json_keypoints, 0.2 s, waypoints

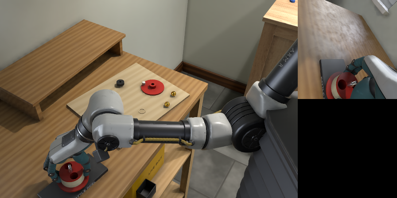R 566 -176 866, 0 0 -100, 100 5 0, 51, tips 16 12 124, 24 78 125, 6 78 125, -10 43 56, -22 42 51. Camera 433 301 1548, -9 -73 -68, -99 12 1
{"arm": {"points": [565.8, -176.1, 985.6, 530.8, -177.4, 865.5, 601.3, -174.1, 865.7], "thumb": [15.5, 12.4, 124.5], "index": [23.9, 77.6, 125.3], "middle": [5.9, 78.3, 125.2], "ring": [-10.1, 42.9, 55.8], "little": [-21.9, 41.7, 51.0]}}

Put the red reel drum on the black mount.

{"arm": {"points": [565.9, -175.9, 979.8, 538.2, -176.8, 859.8, 593.9, -174.3, 859.9], "thumb": [17.3, 38.3, 120.2], "index": [22.4, 65.3, 123.5], "middle": [6.0, 67.0, 122.3], "ring": [-10.6, 42.4, 56.1], "little": [-21.5, 41.7, 51.0]}}
